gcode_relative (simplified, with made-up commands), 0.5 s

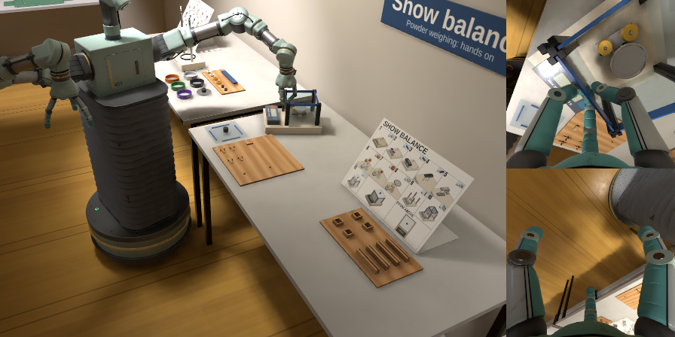R 338 -329 273, 0 0 -100, 0 100 0, 142, tips 0 -82 147, 71 41 147, -71 41 147. L 478 590 111, 1 5 -100, 61 79 5, 0, tips 0 9 147, 6 -5 146, -6 -5 146. Base. Camera 1787 -722 1029, -62 53 -58, 64 77 2

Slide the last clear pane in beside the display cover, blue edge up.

T2 G91 G1 X0.5 Y-0.2 Z-0.1 A0.0 B0.0 C0.0 S18.8
T2 M100 (thumb) 0.0 21.5 6.4
T2 M100 (index) 20.4 -11.8 8.6
T2 M100 (middle) -21.2 -13.7 9.6
